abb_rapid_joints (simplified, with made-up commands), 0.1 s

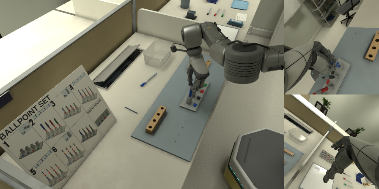R joints 63 76 -30 103 -105 89 -143, 604 -319 417, 0 0 -100, 100 0 0, 104, tips 9 -10 133, 25 112 135, 7 113 135, -11 113 131. L joints 72 56 -78 105 99 -102 -147, 571 279 135, 14 -8 -99, 86 -49 16, 6, tips 17 -38 134, 26 -63 136, 7 -58 134, -11 -47 60. Torso joints 714. Base. Camera 394 1125 865, 33 -65 -69, -89 -46 1
T_ROB_R: MoveAbsJ [63.1,76.2,-29.6,103.2,-105.3,88.8,-142.6], v10, fine, tool0;
T_ROB_R: g_MoveTo 103.7;
T_ROB_R: Set_thumb [8.8,-9.9,133.1];
T_ROB_R: Set_index [24.9,112.2,134.9];
T_ROB_R: Set_middle [6.5,112.7,135.3];
T_ROB_R: Set_ring [-11.4,113.1,131.3];
T_ROB_L: MoveAbsJ [71.7,56.3,-77.9,104.5,99.1,-101.9,-147.0], v10, fine, tool0;
T_ROB_L: g_MoveTo 5.6;
T_ROB_L: Set_thumb [16.5,-38.3,134.3];
T_ROB_L: Set_index [26.4,-62.5,136.4];
T_ROB_L: Set_middle [6.7,-57.6,133.5];
T_ROB_L: Set_ring [-10.8,-47.1,60.1];
Set_torso [714.0];
Set_base [0.0,0.0,0.0];

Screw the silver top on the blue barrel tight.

T_ROB_L: MoveAbsJ [71.7,56.3,-78.0,104.6,99.0,-101.9,-147.0], v10, fine, tool0;
T_ROB_L: g_MoveTo 7.5;
T_ROB_L: Set_thumb [16.6,-37.8,134.3];
T_ROB_L: Set_index [25.4,-64.0,136.4];
T_ROB_L: Set_middle [6.7,-59.7,133.6];
T_ROB_L: Set_ring [-10.7,-47.2,60.1];
